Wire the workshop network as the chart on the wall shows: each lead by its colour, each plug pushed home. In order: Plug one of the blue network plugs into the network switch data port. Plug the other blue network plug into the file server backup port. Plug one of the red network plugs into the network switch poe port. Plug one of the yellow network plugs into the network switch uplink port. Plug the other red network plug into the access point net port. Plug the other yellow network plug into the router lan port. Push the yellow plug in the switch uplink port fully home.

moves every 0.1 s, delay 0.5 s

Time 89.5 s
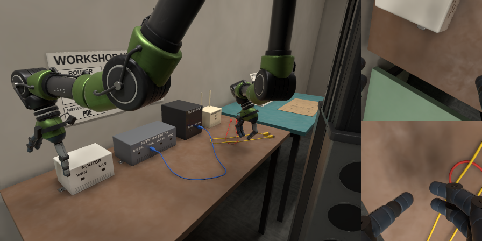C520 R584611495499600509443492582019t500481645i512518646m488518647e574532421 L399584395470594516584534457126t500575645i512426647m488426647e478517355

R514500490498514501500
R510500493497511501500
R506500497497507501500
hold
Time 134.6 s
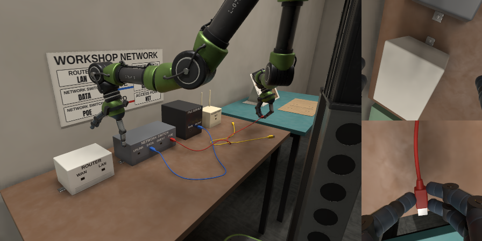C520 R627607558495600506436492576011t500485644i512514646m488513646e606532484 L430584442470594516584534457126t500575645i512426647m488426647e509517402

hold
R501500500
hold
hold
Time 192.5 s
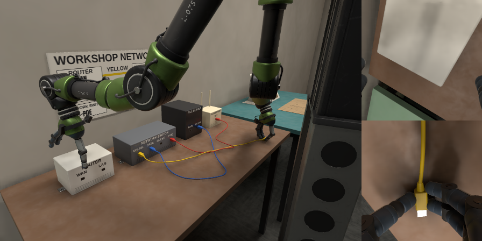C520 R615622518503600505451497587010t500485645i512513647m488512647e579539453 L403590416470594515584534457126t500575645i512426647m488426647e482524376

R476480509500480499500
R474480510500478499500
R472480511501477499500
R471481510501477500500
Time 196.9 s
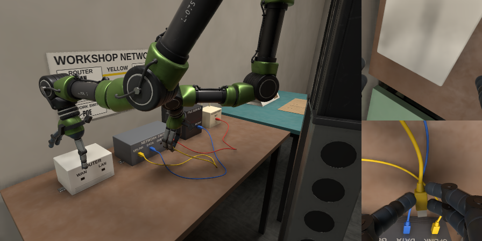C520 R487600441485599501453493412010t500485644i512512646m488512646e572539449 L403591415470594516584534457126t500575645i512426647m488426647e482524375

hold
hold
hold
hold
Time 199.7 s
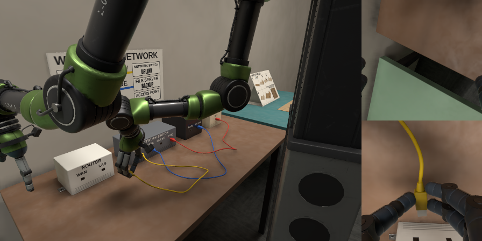C520 R456602407485599499454492411011t500485645i512513646m488513646e539538419 L377590388470594515584534457126t500575645i512426647m488426647e455524347

hold
R499501503500501500500
R494504505500503499500
R485509508500506497500
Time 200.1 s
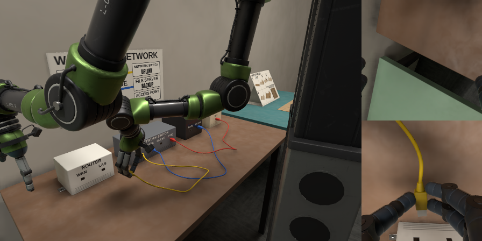C520 R455602406485599499454493411011t500485645i512513646m488513646e538538418 L375591387470594516584534458126t500575645i512426647m488426647e455524347

R477513511500509496500
R471518515500511495500
R467520517500513495500
R467518519500512495500t500507497i500494498m500494498
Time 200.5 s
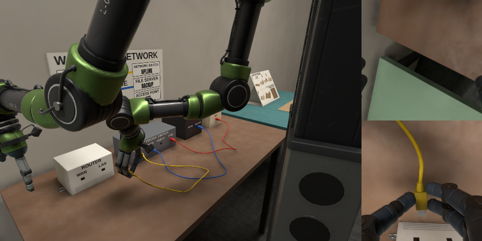C520 R455603407485599499453493412011t500485645i512513646m488513646e537538418 L376590387470594516584534457126t500575645i512426647m488426647e455524347

R470514518500510496500t500508497i500493498
R476508517m500493498
R481503515i500492497
R486500513500501500500m500493497
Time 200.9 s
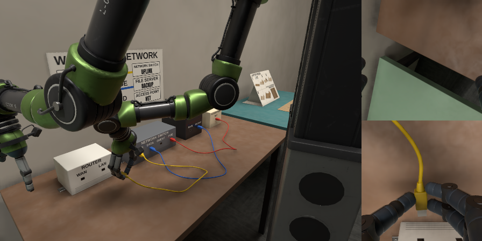C520 R445609412491600501442496419011t500485645i512513646m488513646e525535416 L376591387470594516584534457126t500575645i512426647m488426647e455524347

R489499511t500505498i500495498m500496498
R492500508
R495500506 L501499500
hold
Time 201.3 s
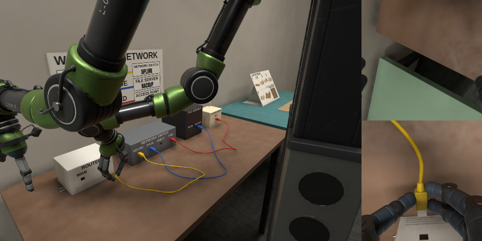C520 R437612418495600501436498423010t500485645i512513647m488512647e512530416 L376591387470594516584534457126t500575645i512426647m488426647e455524347

hold
hold
R501499500
hold
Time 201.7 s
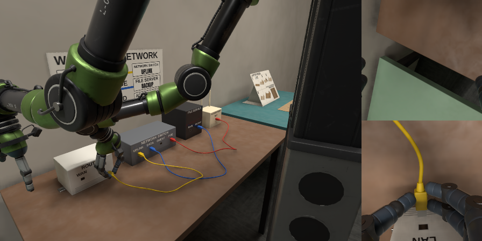C520 R434612421495600501436497423011t500485645i512513647m488513646e508528417 L376591387470594516584534457126t500575645i512426647m488426647e455524347

hold
R500499501
R499500502
R498500503499500501500
R497500504
R496500505499501502500
R495500505499501502500
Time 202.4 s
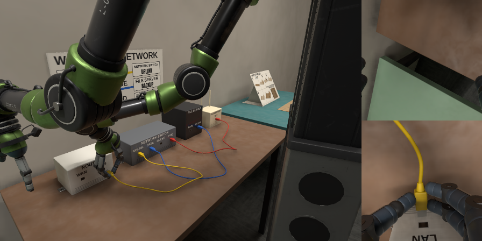C520 R434612421494600501436497423011t500485645i512513647m488513646e508528417 L376591387470594516584534457126t500575645i512426647m488426647e455524347

R496500505
R497500504499500501500
hold
hold
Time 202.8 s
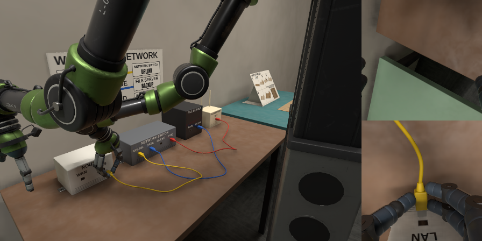C520 R433613422494600500436496423011t500485645i512513647m488513646e507528417 L376591387470594516584534457126t500575645i512426647m488426647e455524347

R500499500
hold
R501499500
hold
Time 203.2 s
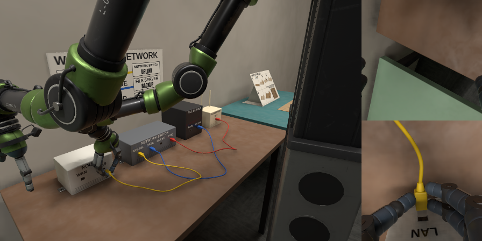C520 R431613423492600500436495424011t500485645i512513647m488513646e506528418 L376591387470594516584534457126t500575645i512426647m488426647e455524347

hold
R501499501
R500499501
R499499502
R498499502
R498499502
R498499502
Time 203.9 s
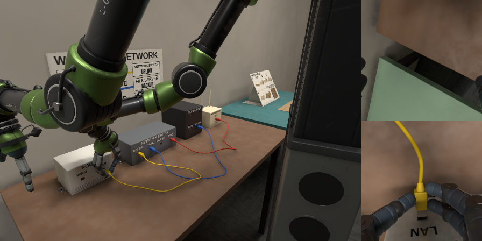C520 R431613423492600499436495424011t500485645i512513647m488513646e506527418 L376591387470594516584534457126t500575645i512426647m488426647e455524347

R499499502
R499499503
R498499503
R498499503
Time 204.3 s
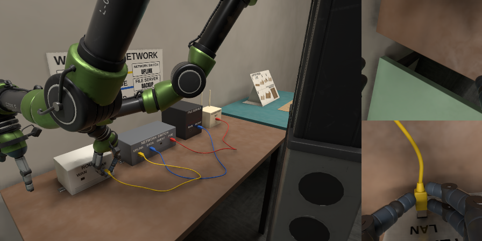C520 R430613424492600499436495424011t500485645i512513647m488513646e505527418 L376591387470594516584534457126t500575645i512426647m488426647e455524347

Rt500506498i500494497m500495498
Rt500507498i500493497m500494498
Rt500508497i500492497
hold
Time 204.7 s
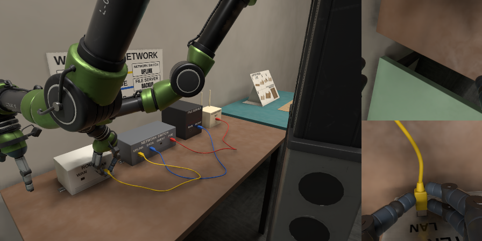C520 R430613425492600499436495424011t500485645i512513647m488513646e504526418 L376590387470594516584534457126t500575645i512426647m488426647e455524347

Rm500494498
Rt500510496i500490496m500491497
Rt500519491i500483492m500485493
R500500501t500525486i500478489m500479490
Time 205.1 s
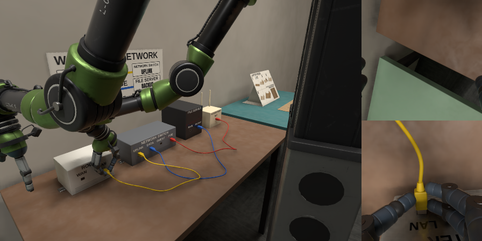C520 R429613425492600499436495424010t500485645i512513646m488512646e503526418 L376591387470594516584534457126t500575645i512426647m488426647e455524347

R499500502t500525486
R498499503i500478489
R497499504t500524488
R497499505
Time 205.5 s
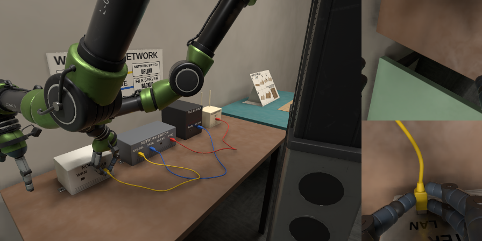C520 R429613425492600499436495424009t500486644i512512646m488512646e503526419 L376590387470594516584534457126t500575645i512426647m488426647e455524347

R496499505
R495499506
R494499506
R494499506
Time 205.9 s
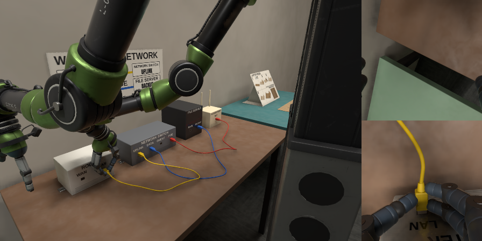C520 R429613425493600499436495423008t500487643i512512646m488512646e503526419 L376590387470594516584534457126t500575645i512426647m488426647e455524347

R494499506
R494499506
R493499507
R492499508
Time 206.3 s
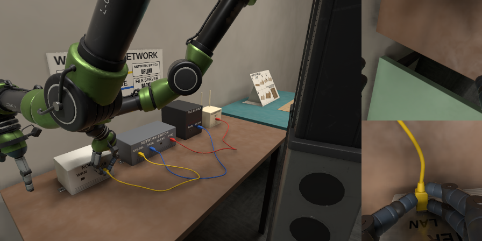C520 R428613426493600499436495423008t500487643i512512646m488512646e502525419 L376590387470594516584534457126t500575645i512426647m488426647e455524347

hold
hold
hold
R494499506
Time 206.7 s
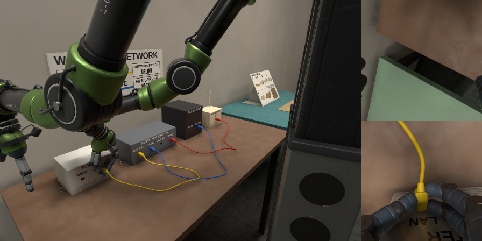C520 R428613426493600499436495423008t500487643i512512646m488512646e501524419 L376590387470594516584534457126t500575645i512426647m488426647e455524347

R496499504
R498499502
R500499501
R502498500
R503498499
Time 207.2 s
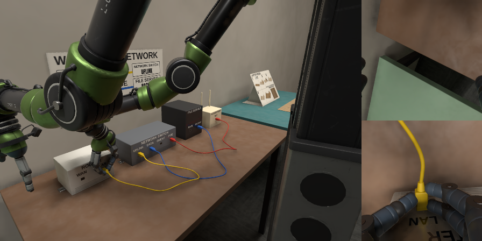C520 R428613426493600499437495423008t500487643i512512646m488512646e500524419 L376590386470594516584534458126t500575645i512426647m488426647e455524347

R504498498t500524487i500479490m500479490
R504499498
R504499498
hold
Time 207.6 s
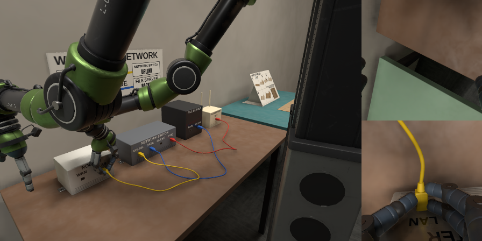C520 R428613426493600499436495423008t500487643i512512646m488512646e502525419 L376591387470594516584534457126t500575645i512426647m488426647e455524347

hold
R503499499t500513495i500489496m500489496
R502499499t500499500i500500501m500499500
Rt500499500i500501500m500501500
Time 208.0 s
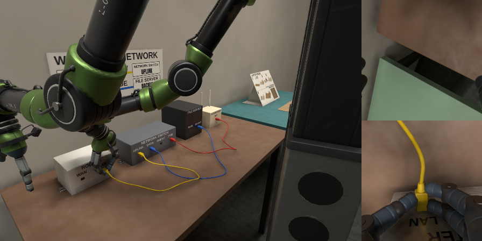C520 R428613426492600499436494423008t500487643i512512646m488512646e503526419 L376591387470594516584534457126t500575645i512426647m488426647e455524347

Rt500498500i500502500m500503500
Rt500497499i500504499m500504499
Rt500495500i500506500m500506500
Rt500494501i500506500m500506500
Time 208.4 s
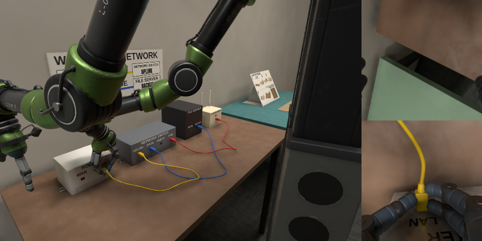C520 R428613426492600499436494423011t500485644i512513647m488513647e503526419 L376591387470594516584534457126t500575645i512426647m488426647e455524347

Rt500497501
Rt500499501
hold
R502498500t500499501i500501500
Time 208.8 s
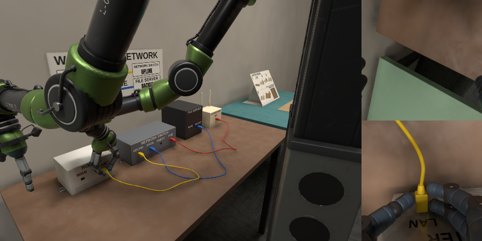C520 R428613425492600499436495424018t500482644i512516646m488517646e503526419 L376590387470594516584534457126t500575645i512426647m488426647e455524347

R503496499
R504493498
R505489497
R508483497
R513478498
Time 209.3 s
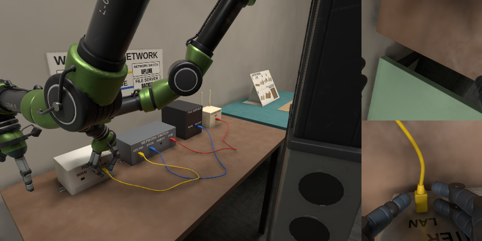C520 R428613425492600499436495424025t500478645i512521646m488521646e503526419 L376590387470594516584534457126t500575645i512426647m488426647e455524347

R519476502
R526476508501499500500
R532479517
R537484525502499499500
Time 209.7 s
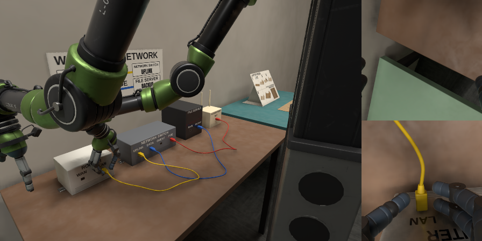C520 R430609425492600499436494424026t500478646i512521646m488521646e505527419 L376591387470594516584534457126t500575645i512426647m488426647e455524347

R540489532502499499500
R540493536502499498500
R540496539
R538497540502499498500
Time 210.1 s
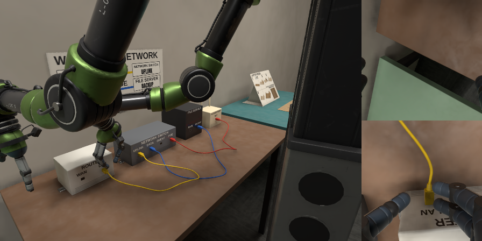C520 R436602426492600500436495423026t500478646i512521646m488521646e515532420 L376591387470594516584534457126t500575645i512426647m488426647e455524347

R536498538502499498500
R532498535
R526498528502500498500
R519498521
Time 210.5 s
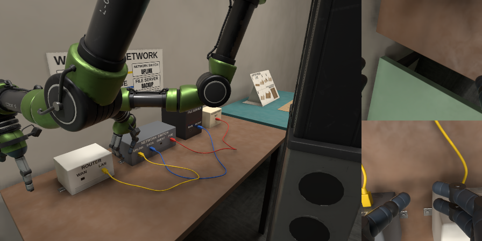C520 R449599437493600501437497422026t500478646i512521646m488521646e528536423 L376590387470594516584534457126t500575645i512426647m488426647e455524347

R512499513
hold
hold
hold
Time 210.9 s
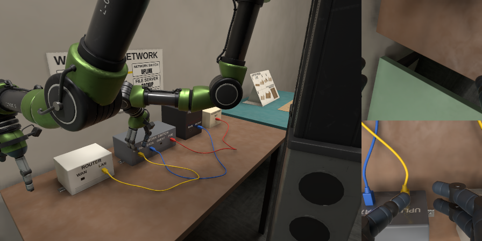C520 R460599449495600503438499422026t500478646i512521646m488521646e538538424 L376590387470594516584534457126t500575645i512426647m488426647e455524347

R501499500
hold
R501500500
R499504502499499500500
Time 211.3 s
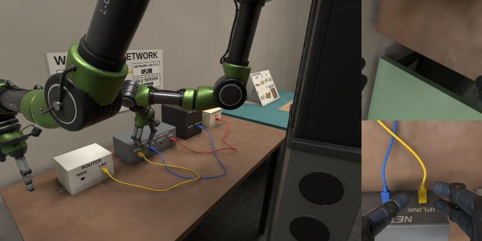C520 R463599452496600504438501422026t500478646i512521646m488521646e540538424 L376590387470594516584534457126t500575645i512426647m488426647e455524347

R497509504499498501500
R493517507498497501500
R490524509498496502500
R490526509498496502500
R492524508498497502500
R494519505
R496515503
